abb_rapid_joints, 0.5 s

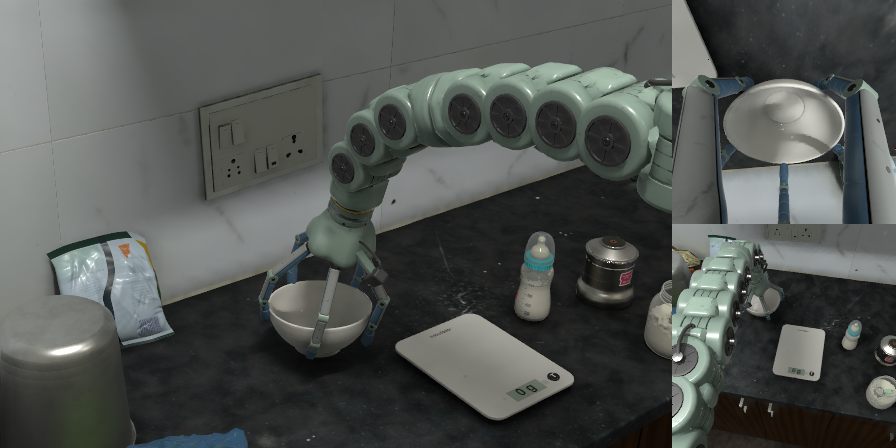R joints 4 29 -5 6 0 17 -25, 744 30 76, 30 1 -95, 82 51 26, 138, tips 0 -78 191, 69 -22 192, 43 59 192, -44 60 192, -70 -23 192. Torso joints 305. Camera -272 813 884, 70 -55 -46, -61 -79 4
MoveAbsJ [4.1,28.9,-4.6,6.3,-0.4,16.8,-25.5], vmax, fine, tool0;
g_MoveTo 137.8;
Set_thumb [0.0,-78.1,191.5];
Set_index [69.0,-22.4,191.8];
Set_middle [42.9,59.0,191.6];
Set_ring [-43.6,60.1,192.2];
Set_little [-69.8,-22.7,192.1];
Set_torso [305.0];

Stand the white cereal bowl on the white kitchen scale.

MoveAbsJ [9.6,22.9,-2.7,15.0,6.9,11.5,-40.2], vmax, fine, tool0;
g_MoveTo 122.8;
Set_thumb [0.0,-65.4,192.4];
Set_index [55.6,-17.3,192.9];
Set_middle [33.6,46.3,192.6];
Set_ring [-32.9,45.5,192.9];
Set_little [-57.5,-18.2,193.0];
